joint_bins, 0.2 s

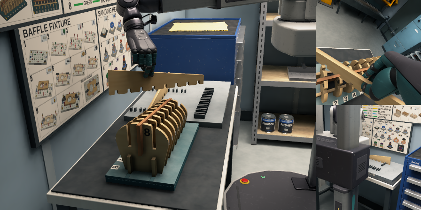R joints -23 86 164 35 -93 -102, 568 338 233, 3 -1 -100, -58 82 -2, 3, tips 15 37 122, 24 55 121, 5 55 123, -8 28 64, -17 31 57. Torso joints 713. Base. Camera 370 1339 518, 16 -92 -36, -99 -15 -4

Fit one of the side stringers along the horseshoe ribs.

120 128 145 125 117 113 0 128 128 128 128 128 128 128 128 128 128 128 128 128 128 128 128 128 128 128
